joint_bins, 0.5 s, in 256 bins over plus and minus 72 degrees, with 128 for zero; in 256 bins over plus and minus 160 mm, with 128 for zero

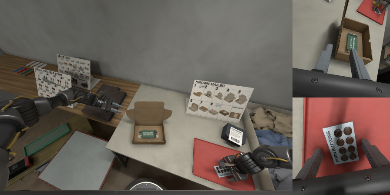R joints 52 71 -118 106 -28 -26 14, 246 -477 832, 0 0 -100, 99 15 0, 80. L joints 65 39 -93 68 -35 43 40, 572 178 1007, -3 -87 -49, -100 -1 7, 35. Torso joints 925. Base. Head 0 48. Camera 130 0 1619, 67 0 -74, 0 -100 0

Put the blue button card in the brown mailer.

126 126 128 124 131 129 127 118 128 128 128 128 128 128 128 82 128 128 128 128 128 128
